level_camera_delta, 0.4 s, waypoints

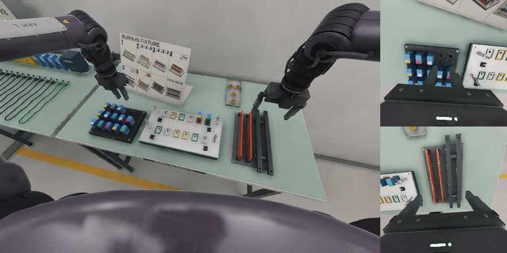R 302 401 317, 0 100 0, 97 0 -24, 110. L -316 453 457, 0 100 0, 97 0 -23, 31. Base. Camera 603, 0 84 54, 100 0 0

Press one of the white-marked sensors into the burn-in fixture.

R500500500 L454536508501500500500
